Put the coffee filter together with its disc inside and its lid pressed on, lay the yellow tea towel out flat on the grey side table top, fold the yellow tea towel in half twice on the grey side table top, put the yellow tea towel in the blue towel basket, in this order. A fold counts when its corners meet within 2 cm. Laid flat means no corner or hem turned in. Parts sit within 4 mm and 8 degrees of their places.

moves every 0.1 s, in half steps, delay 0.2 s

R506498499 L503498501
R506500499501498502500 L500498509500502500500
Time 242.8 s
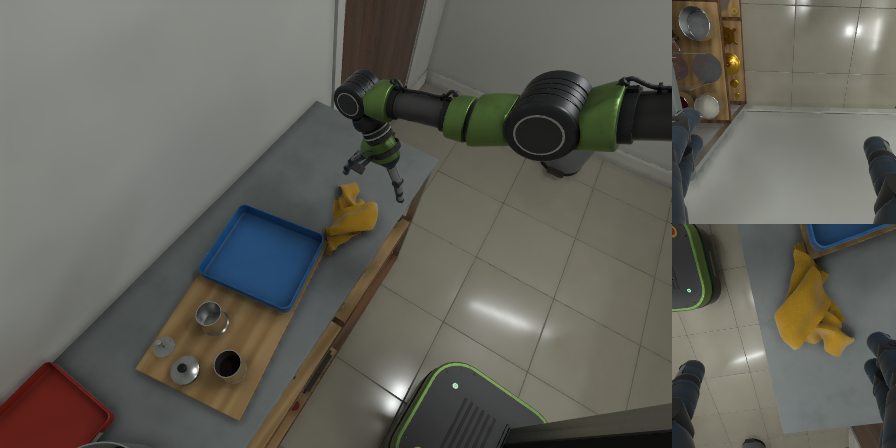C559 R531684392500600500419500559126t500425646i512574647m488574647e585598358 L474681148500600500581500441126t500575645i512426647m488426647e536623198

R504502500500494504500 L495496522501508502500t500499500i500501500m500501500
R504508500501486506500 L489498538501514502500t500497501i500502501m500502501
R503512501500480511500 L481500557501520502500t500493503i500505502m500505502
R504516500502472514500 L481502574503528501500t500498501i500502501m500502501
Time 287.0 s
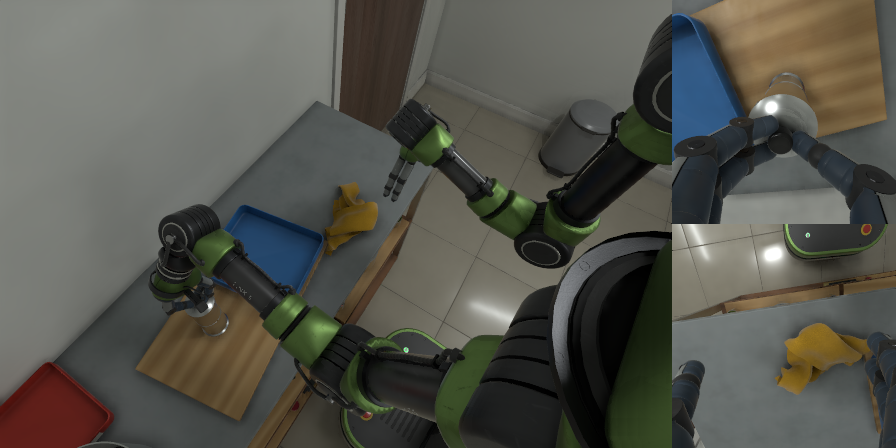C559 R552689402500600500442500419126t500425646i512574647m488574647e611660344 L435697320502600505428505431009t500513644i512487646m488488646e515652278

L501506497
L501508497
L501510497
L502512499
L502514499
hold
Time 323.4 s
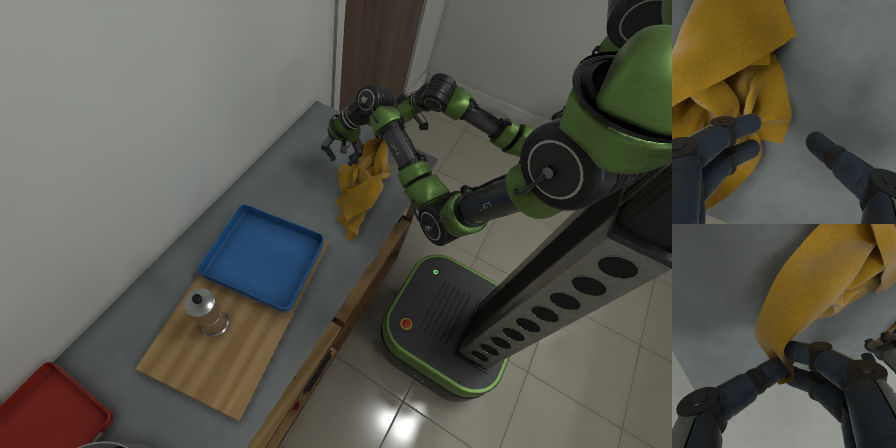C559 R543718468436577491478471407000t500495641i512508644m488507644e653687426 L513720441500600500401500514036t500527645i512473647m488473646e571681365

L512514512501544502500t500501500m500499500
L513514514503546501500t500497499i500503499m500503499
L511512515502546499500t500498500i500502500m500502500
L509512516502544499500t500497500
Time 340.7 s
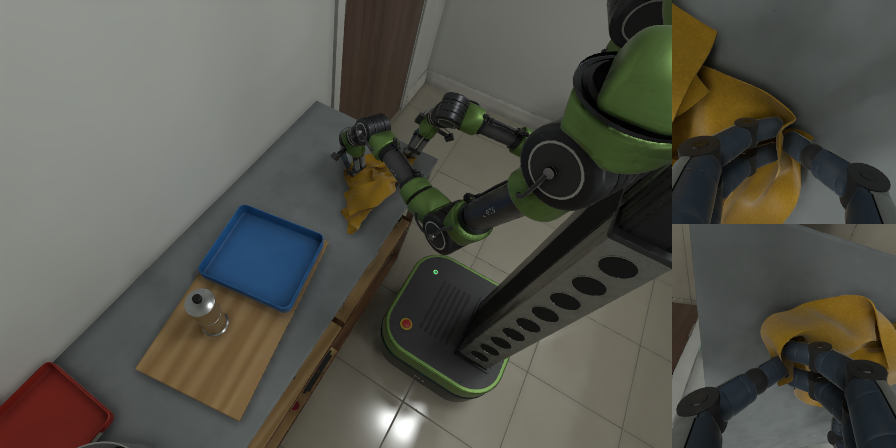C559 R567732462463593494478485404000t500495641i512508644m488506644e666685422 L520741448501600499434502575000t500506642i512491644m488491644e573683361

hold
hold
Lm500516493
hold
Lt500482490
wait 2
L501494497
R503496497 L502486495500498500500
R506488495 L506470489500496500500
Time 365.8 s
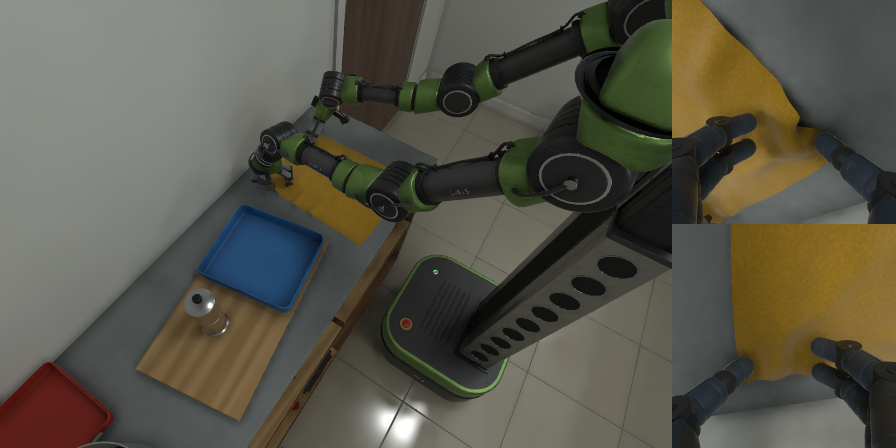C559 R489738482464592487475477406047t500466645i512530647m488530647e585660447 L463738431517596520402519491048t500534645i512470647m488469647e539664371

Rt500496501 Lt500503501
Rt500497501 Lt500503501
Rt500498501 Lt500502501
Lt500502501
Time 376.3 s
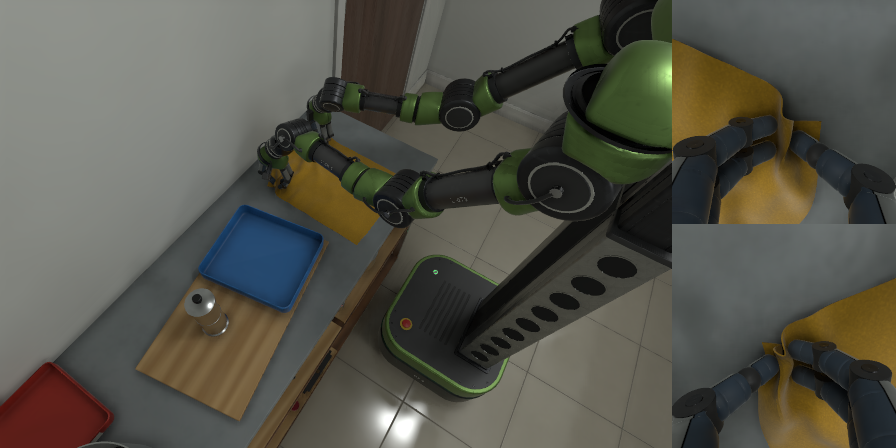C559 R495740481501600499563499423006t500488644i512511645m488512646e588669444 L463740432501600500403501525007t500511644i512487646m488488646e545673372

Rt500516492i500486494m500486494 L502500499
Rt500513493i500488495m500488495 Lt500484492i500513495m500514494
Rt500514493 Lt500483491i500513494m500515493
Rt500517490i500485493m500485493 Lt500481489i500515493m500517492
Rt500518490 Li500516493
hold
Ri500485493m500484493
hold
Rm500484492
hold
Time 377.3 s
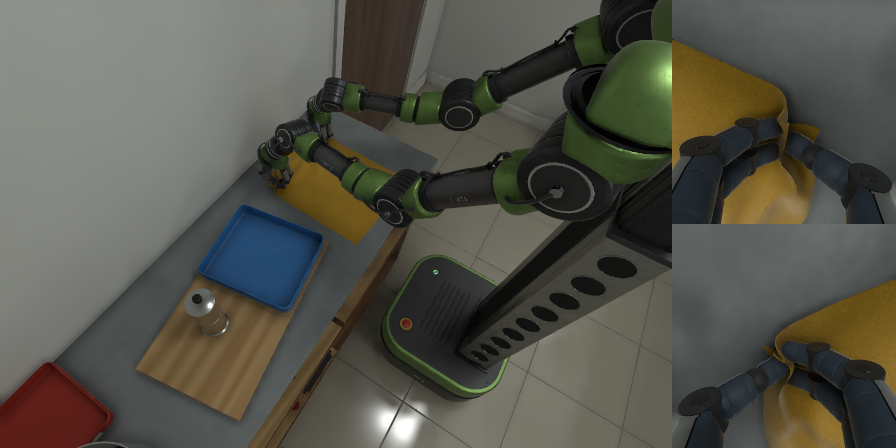C559 R495741481501600499563499423000t500495642i512507644m488507645e588669445 L464741432501600500403501525000t500508642i512492644m488491645e545673372

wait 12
R504498498 L501498497
R506494495 L503494497
R511482491501500502500 L508482494501500502500
R516468486 L516470491
R521458484503500503500 L523462488502500504500t500480489
R526454480504500505500 L528458485502500505500
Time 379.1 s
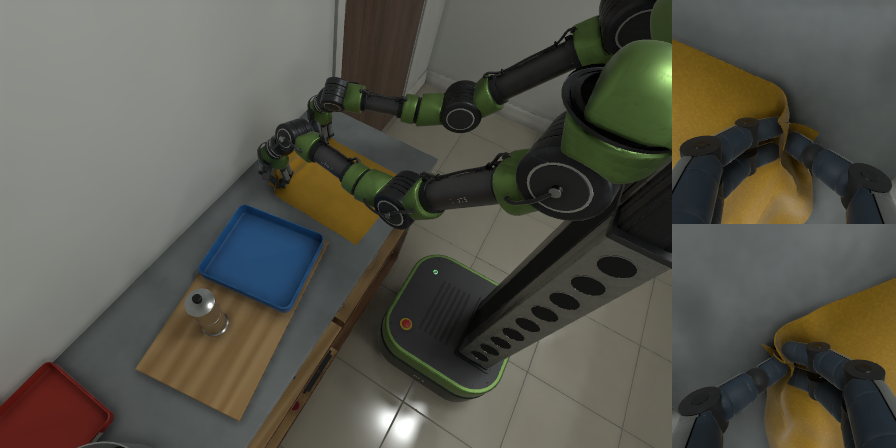C559 R496739480501600499563499423000t500495642i512507644m488507645e589670444 L464739432501600500403501525000t500508642i512492644m488491645e546673371

R530458478505500506500 L531460482503500507500
R534462478505500506500 L531460477505500506500
R534464478505500506500 L531460477505500506500
R536466477503500507500 L531462477505500506500
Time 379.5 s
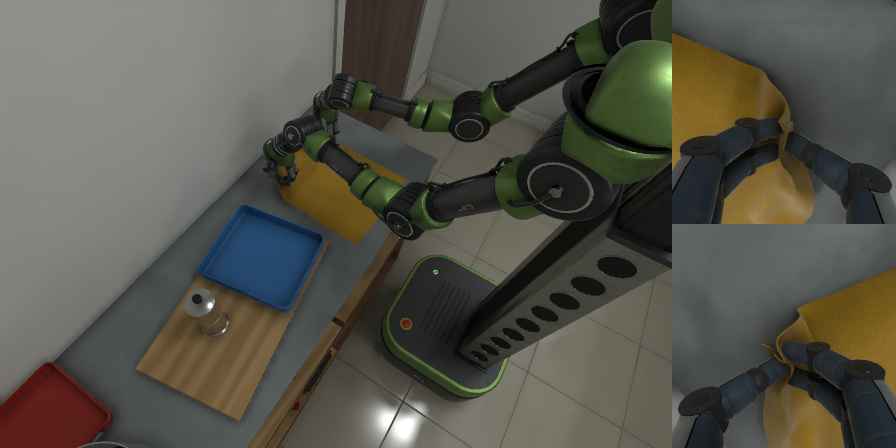C559 R500732477497600502563503423000t500495642i512506644m488507645e596675441 L468732429497600502403497525000t500507643i512492644m488491645e551678367

R536464477503500507500 L533462476504500509500
R536464477504500509500 L535464476504500509500
R537464475506500508500 L537464475506500508500
R538468472506500508500 L537468475506500508500
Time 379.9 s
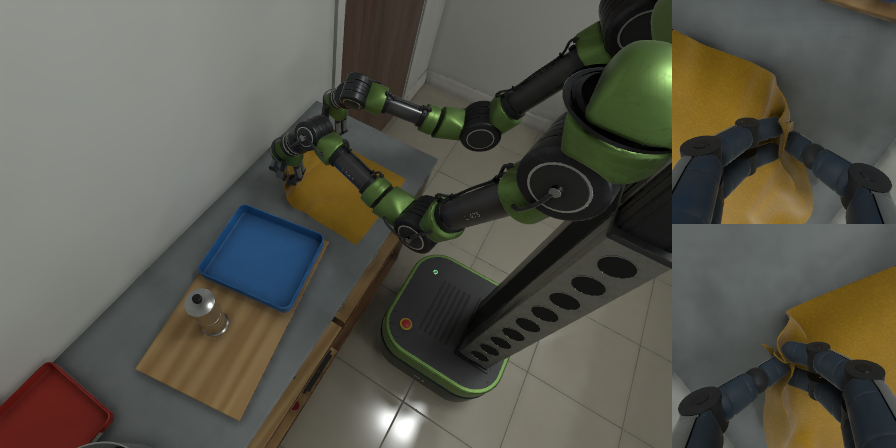C559 R506726473493600504563508423000t500495642i512506644m488507645e604680438 L474726425493600505404492525000t500507643i512492644m488491645e558682362

R541468473506500508500 L537468475507500510500
R540470476507500510500 L537470475507500510500
R540470476507500510500 L539470474507500510500
R539472474507500510500 L540470476507500510500
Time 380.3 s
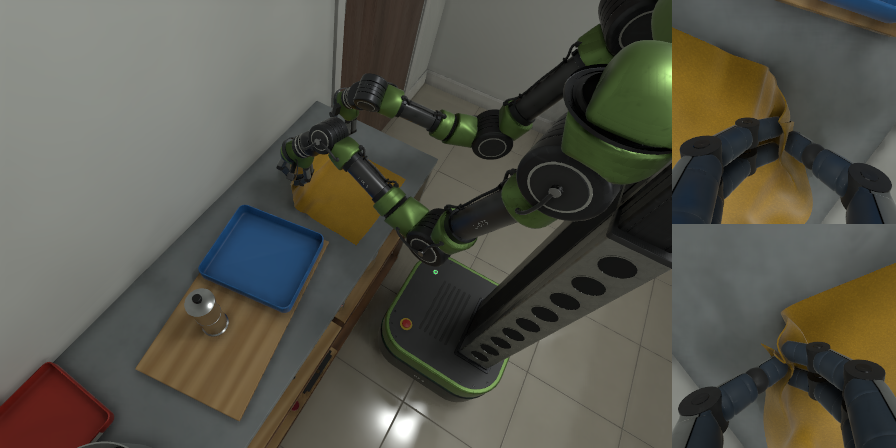C559 R512720469487599508562514423000t500495642i512506644m488507645e612685435 L479720421487599509404485524000t500508643i512492644m488491645e565686356

R540472476507500510500 L538470477507500510500
R539474474508500512500 L538474477507500510500
R541480475508500514500 L540480476508500512500
R543490474508500514500 L542488472509500516500
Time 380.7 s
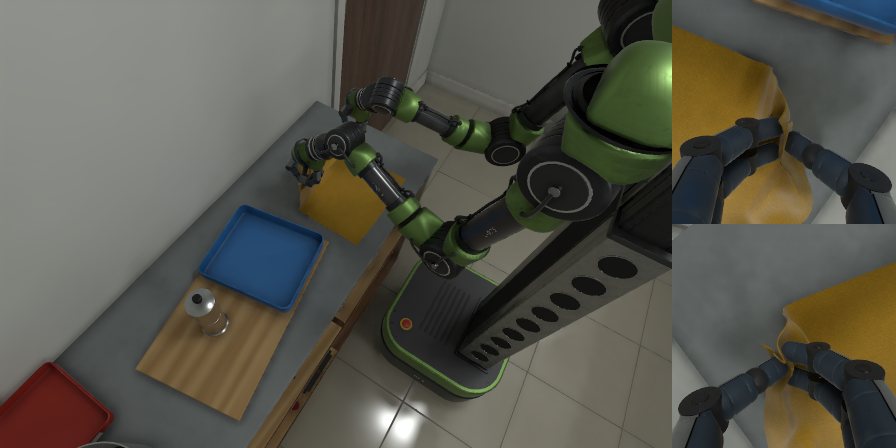C559 R518715465481597512561521424000t500495642i512506644m488507645e621688432 L486715417481597513405479524000t500508643i512492644m488491645e572689350

R544498471509500516500 L544500471510500517500
R543506468512500517500 L545508469510500517500
R544510467512500517500 L546512471510500517500
R544512467512500517500i500485493 L546512471510500517500
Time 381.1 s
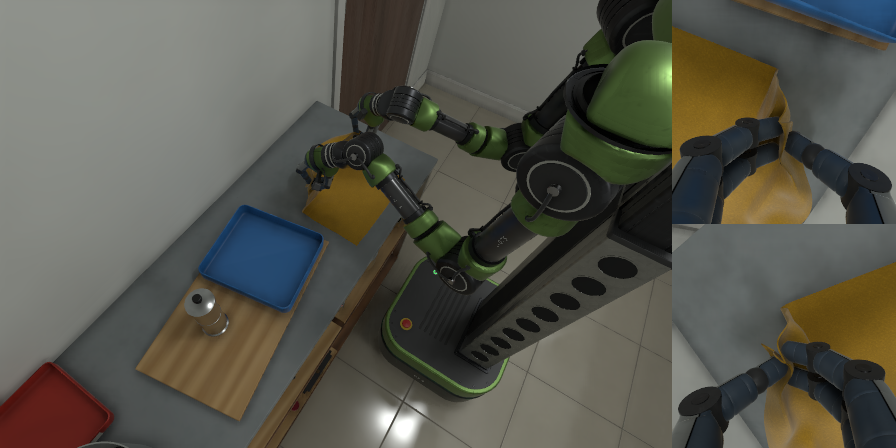C559 R525714460472595517559531425000t500495642i512506644m488507645e632690430 L492714413473594518408469522000t500508643i512492644m488491645e581691341

R544516471510500517500 L542516472510500517500
R542522472510500517500 L541520473512500517500
R539528474510500517500 L538528472512500517500
R535532476510498517500 L539532474512500517500
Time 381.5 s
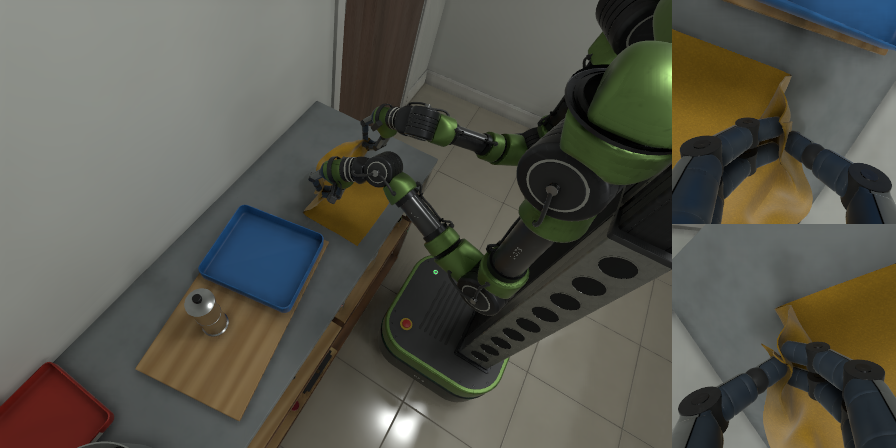C559 R532716455463590524555542428000t500495642i512506644m488507645e645691428 L500716408463590523411458520000t500508643i512492644m488491645e592691330

R535534476509498516500 L536534473509500516500
R535534476509500516500 L535534476509500516500
R533536476508500514500 L534536478509500516500
R530538480508500514500 L533540481508500514500
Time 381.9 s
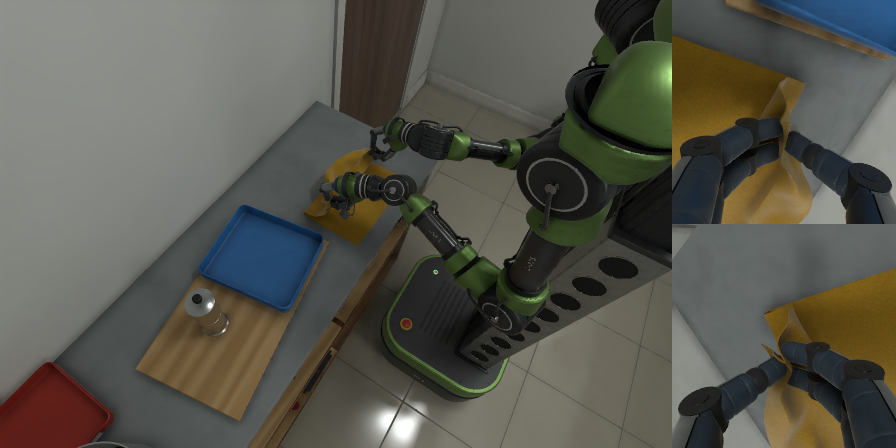C559 R538721451454584529551551431000t500495642i512506644m488507645e657691429 L505722403455584529416449517000t500508643i512492644m488491645e600689320

R529542481508500514500 L530542480508500512500
R527546481508500512500 L527544481508500512500
R526544484507500510500 L526542484508502512500
R522538486507500510500 L522538486507502510500
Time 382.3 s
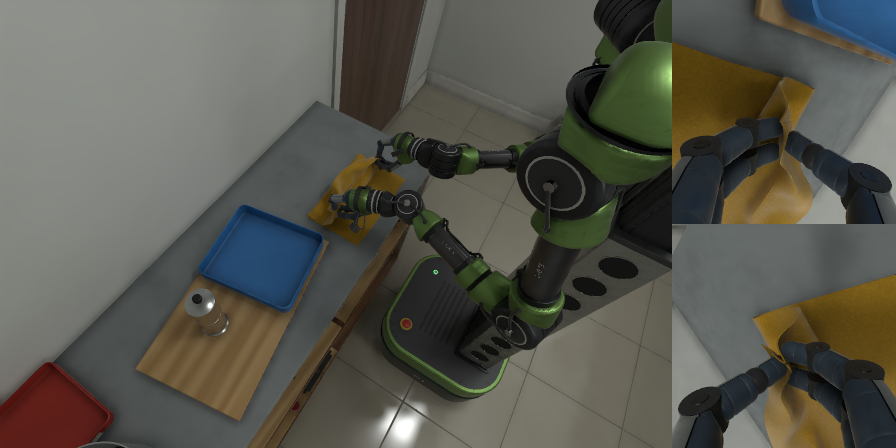C559 R543728448448579533546559433000t500495642i512506644m488507645e664690431 L511728400448579533420442514000t500508643i512492644m488491645e605687312

R517528488 L517526490505502506500
R510516493 L510516493504500505500
R505506496501500502500
hold
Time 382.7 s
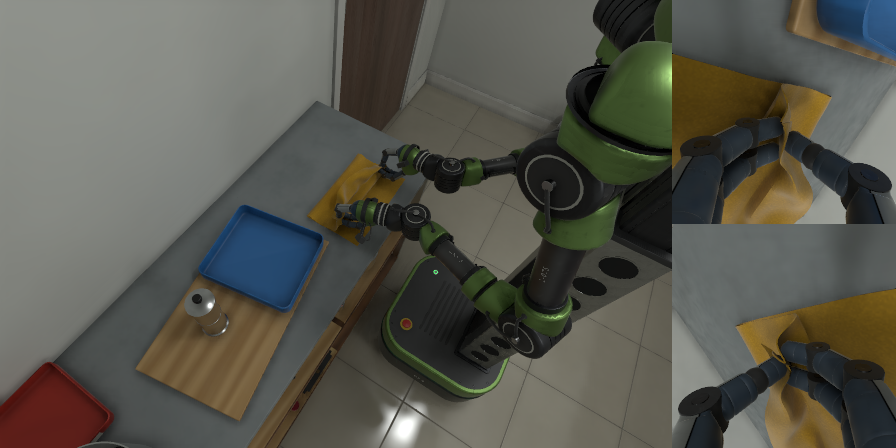C559 R546734445444575536543563436000t500495642i512506644m488507645e668689433 L514734398444575536423437512000t500508643i512492644m488491645e607685307

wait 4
R500500500
hold
R498500501
hold
R500500500
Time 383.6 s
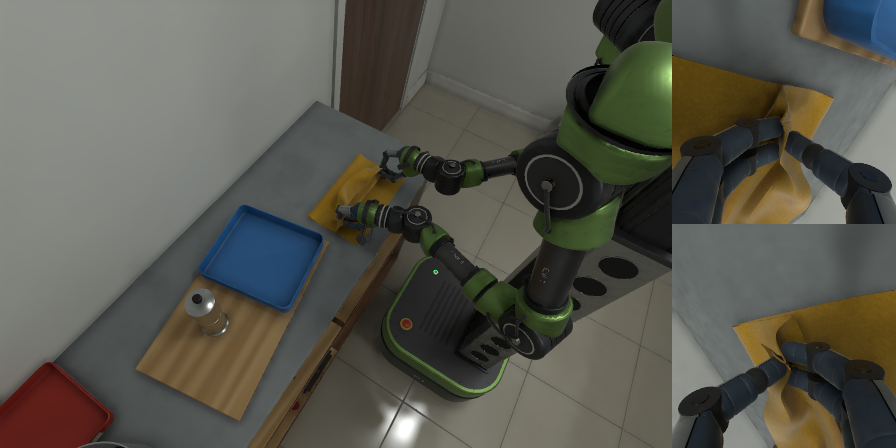C559 R546735445444574536543563436000t500495642i512506644m488507645e668689433 L514735398444574537424436512000t500508643i512492644m488491645e607685307

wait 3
R501496502 L499498503
R498492505 L497494503
R490482513 L489484509
R482474519 L480474513
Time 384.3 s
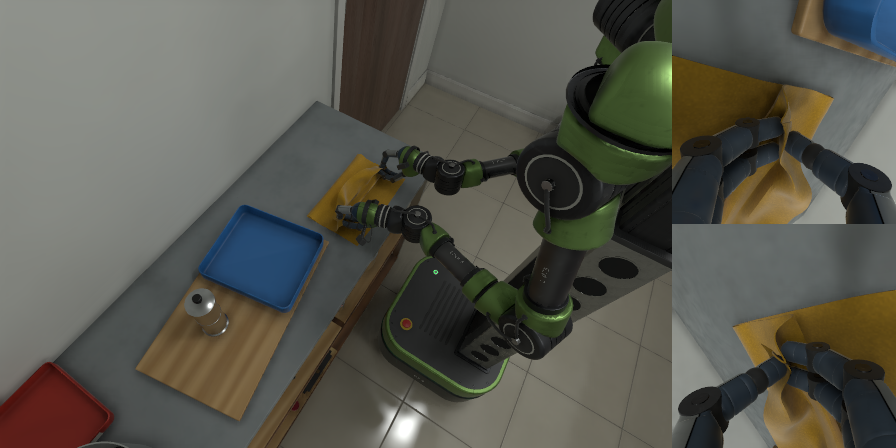C559 R546735445444574536543563436000t500495642i512506644m488507645e668689433 L514735398444574537424436512000t500508643i512492644m488491645e607685307

R477466521 L472468515
R473460523 L467464515
R473458523 L465460516
R471458524 L466458517
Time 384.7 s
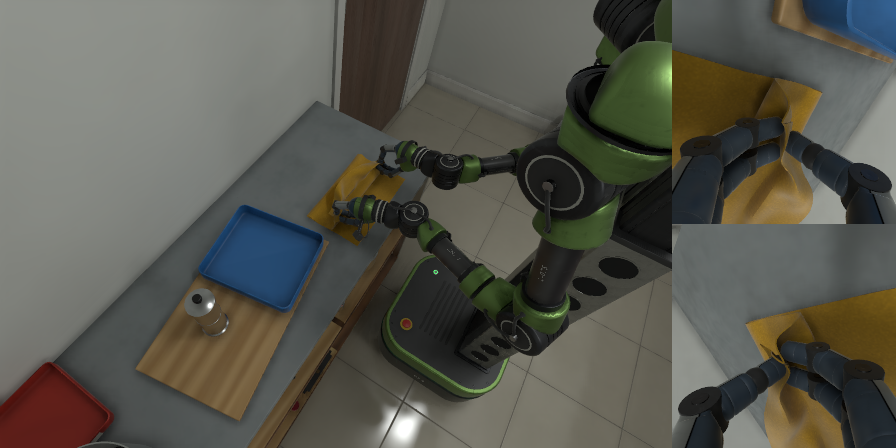C559 R544731448444574536543563436000t500495642i512506644m488507645e667689432 L511731400444574537424436512000t500508643i512492644m488491645e606686309

R472458526 L466456517
R470460526 L467456515
R471462528 L465456516
R469460529 L466458517
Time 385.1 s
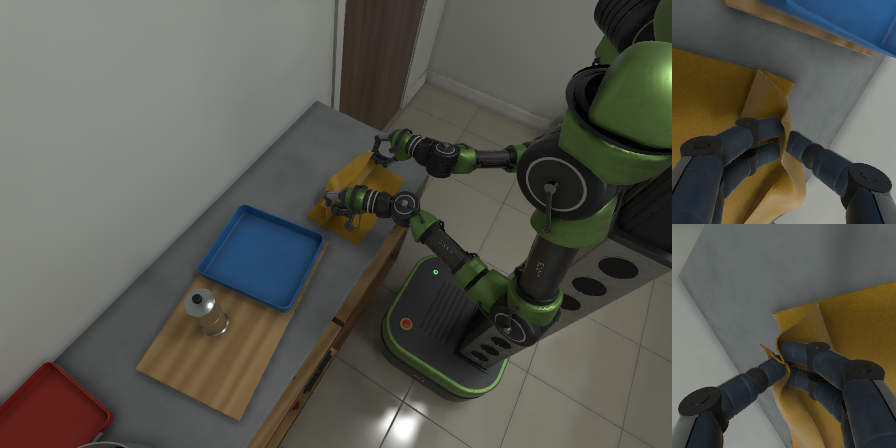C559 R538724452444575536543563436000t500495642i512506644m488507645e663690430 L505725403444574537424436512000t500508643i512492644m488491645e605687314

R470462531 L464462518
R471464528 L462464519
R471470528 L461470520
R470478526 L462476519
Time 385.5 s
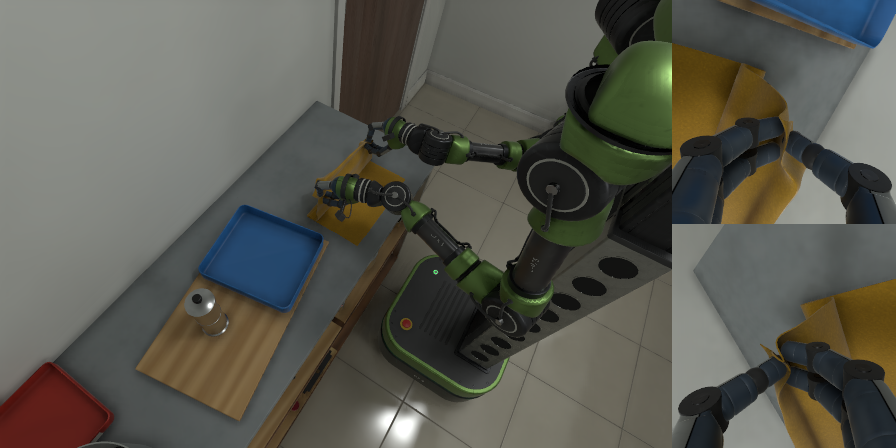C559 R533718457444575535543563436000t500495642i512506644m488507645e658691428 L499718406444574537424436512000t500508643i512492644m488491645e601689319

R477486521 L471484513
R486492513 L482492508
hold
hold
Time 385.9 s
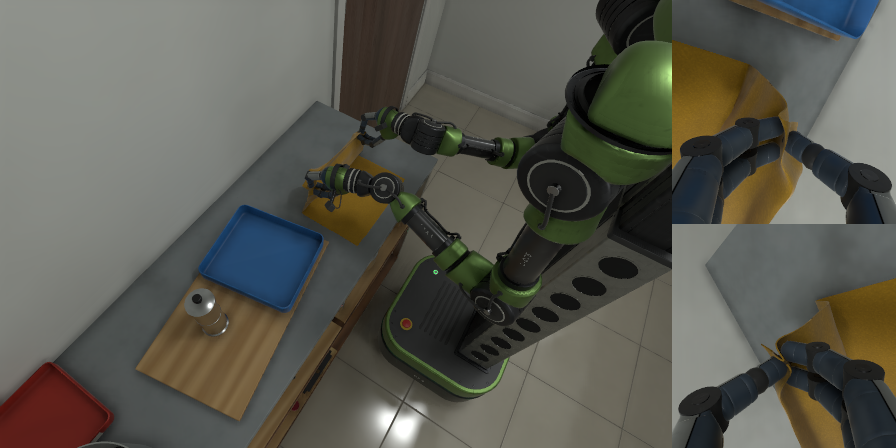C559 R527714461443574535543563436000t500495642i512506644m488507645e653691428 L493713410444574537424436512000t500508643i512492644m488491645e597690325

hold
hold
hold
hold
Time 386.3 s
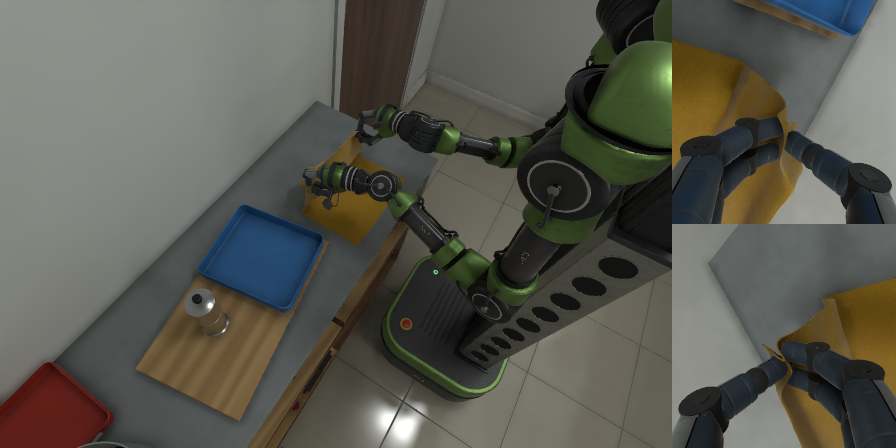C559 R526713462443574535543563436000t500495642i512506644m488507645e652691428 L492713410444574537424436512000t500508643i512492644m488491645e596691326

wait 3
R504504500 L500504496
R506508499 L502508495
R509518496 L504516494
R514526492 L510524493
R519532489 L515532489
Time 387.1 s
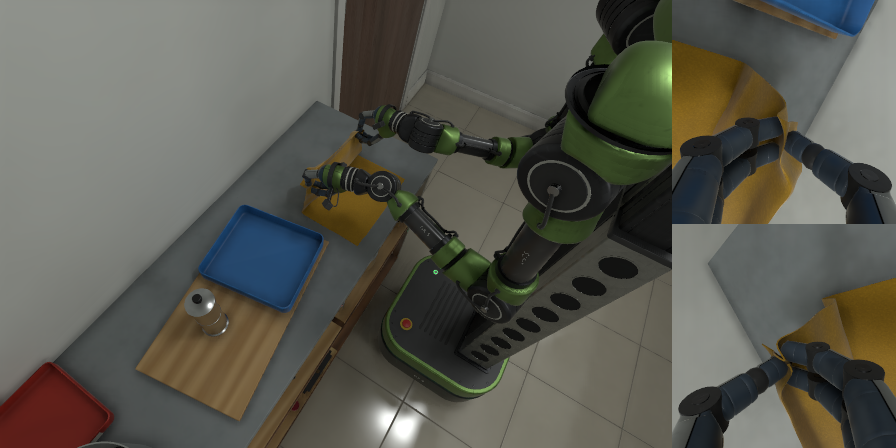C559 R526714462443574535543563436000t500495642i512506644m488507645e652691428 L492714410444574537424436512000t500508643i512492644m488491645e596691326

R526534489 L519536485
R528534485 L524536480
R530534484 L528536479
R531534482 L530534480
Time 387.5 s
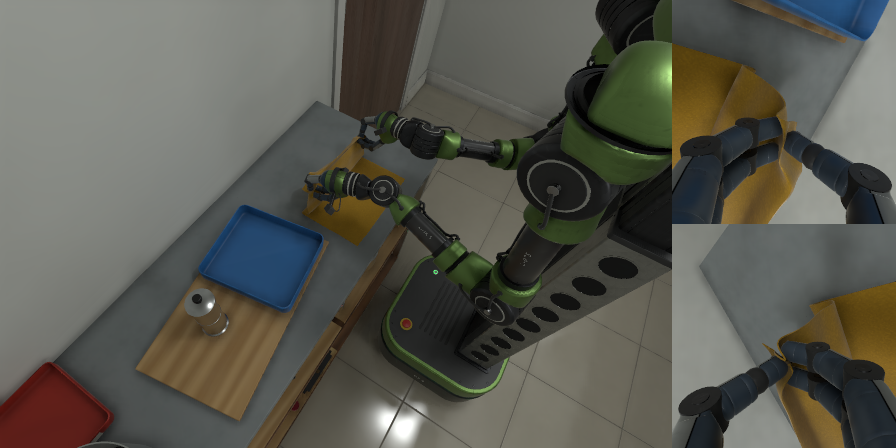C559 R529718460443574536543563436000t500495642i512506644m488507645e654691428 L493718409444574537424436512000t500508643i512492644m488491645e598690324

R531534482 L532534479
R531534482 L530532478
R530534484 L530532478
R530534484 L530530478
